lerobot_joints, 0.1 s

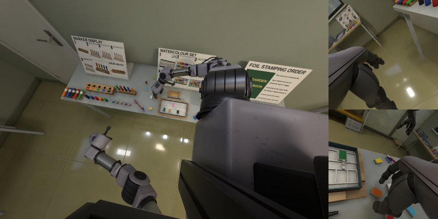R joints -25 49 94 86 -48 -71, 298 -442 45, 2 1 -100, 60 80 2, 25, tips 14 19 124, 23 74 126, 5 44 73, -11 41 64, -27 38 57. L joints 34 -17 40 154 40 -160, 622 -23 60, 0 0 -100, -100 0 0, 96, tips 15 12 123, 26 -105 124, 5 -106 125, -16 -106 122, -40 -102 103. Torso joints 653. Base. Camera 170 -51 887, 6 -31 -95, -98 -19 0
{"right_j1.pos": -24.6, "right_j2.pos": 48.9, "right_j3.pos": 94.5, "right_j4.pos": 86.2, "right_j5.pos": -47.9, "right_j6.pos": -70.6, "right_grip.pos": 26, "right_thumb_x.pos": 14.4, "right_thumb_y.pos": 19.1, "right_thumb_z.pos": 124.1, "right_index_x.pos": 22.9, "right_index_y.pos": 73.9, "right_index_z.pos": 125.5, "right_middle_x.pos": 5.0, "right_middle_y.pos": 43.6, "right_middle_z.pos": 72.7, "right_ring_x.pos": -11.4, "right_ring_y.pos": 40.5, "right_ring_z.pos": 64.1, "right_little_x.pos": -27.2, "right_little_y.pos": 38.3, "right_little_z.pos": 57.4, "left_j1.pos": 34.4, "left_j2.pos": -16.7, "left_j3.pos": 40.0, "left_j4.pos": 153.6, "left_j5.pos": 40.3, "left_j6.pos": -160.1, "left_grip.pos": 100, "left_thumb_x.pos": 15.0, "left_thumb_y.pos": 12.0, "left_thumb_z.pos": 123.1, "left_index_x.pos": 25.9, "left_index_y.pos": -105.4, "left_index_z.pos": 124.4, "left_middle_x.pos": 5.0, "left_middle_y.pos": -106.2, "left_middle_z.pos": 125.3, "left_ring_x.pos": -16.1, "left_ring_y.pos": -106.3, "left_ring_z.pos": 121.7, "left_little_x.pos": -39.7, "left_little_y.pos": -102.0, "left_little_z.pos": 103.2, "t1.pos": 653.1, "forward.pos": 0.0, "left.pos": 0.0, "turn_left.pos": 0.0}

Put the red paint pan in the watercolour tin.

{"right_j1.pos": -19.6, "right_j2.pos": 48.6, "right_j3.pos": 88.3, "right_j4.pos": 84.6, "right_j5.pos": -46.6, "right_j6.pos": -64.4, "right_grip.pos": 26, "right_thumb_x.pos": 14.5, "right_thumb_y.pos": 18.8, "right_thumb_z.pos": 124.1, "right_index_x.pos": 23.0, "right_index_y.pos": 73.5, "right_index_z.pos": 125.5, "right_middle_x.pos": 5.0, "right_middle_y.pos": 43.9, "right_middle_z.pos": 73.2, "right_ring_x.pos": -11.5, "right_ring_y.pos": 40.6, "right_ring_z.pos": 65.6, "right_little_x.pos": -27.2, "right_little_y.pos": 37.3, "right_little_z.pos": 59.4, "left_j1.pos": 34.3, "left_j2.pos": -16.7, "left_j3.pos": 40.1, "left_j4.pos": 153.7, "left_j5.pos": 40.4, "left_j6.pos": -160.2, "left_grip.pos": 100, "left_thumb_x.pos": 15.0, "left_thumb_y.pos": 11.9, "left_thumb_z.pos": 123.1, "left_index_x.pos": 25.9, "left_index_y.pos": -105.4, "left_index_z.pos": 124.4, "left_middle_x.pos": 5.0, "left_middle_y.pos": -106.2, "left_middle_z.pos": 125.3, "left_ring_x.pos": -16.1, "left_ring_y.pos": -106.3, "left_ring_z.pos": 121.7, "left_little_x.pos": -39.7, "left_little_y.pos": -102.0, "left_little_z.pos": 103.2, "t1.pos": 653.1, "forward.pos": 0.0, "left.pos": 0.1, "turn_left.pos": 0.0}
